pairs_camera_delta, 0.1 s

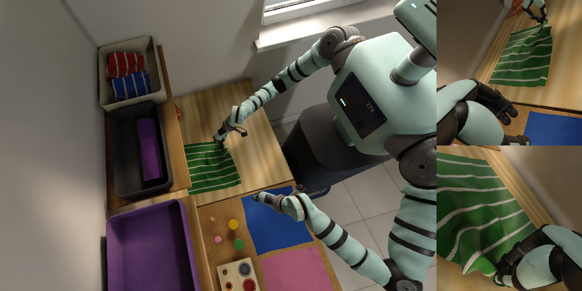R 14 -18 1009, 7 39 92, -92 37 -9, 0, tips 13 34 105, 18 44 106, 3 43 106. L 185 223 800, 7 40 92, 93 31 -20, 25, tips 13 -20 104, 18 -58 105, 3 -58 105. Base. Camera 955, -7 -40 -92

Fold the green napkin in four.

R: position x=+0 y=+5 z=-1 rotation rx=-0.3 ry=-0.5 rz=-0.2 thumb thumb_x=+1 thumb_y=+13 thumb_z=-4 index index_x=-1 index_y=-7 index_z=-3 middle middle_x=+1 middle_y=-4 middle_z=-2 | L: position x=+0 y=-1 z=+0 grip=+1 thumb thumb_x=+0 thumb_y=+0 thumb_z=+0 index index_x=+0 index_y=+0 index_z=+0 | base forward=+1 left=+2 turn_left=-0.6
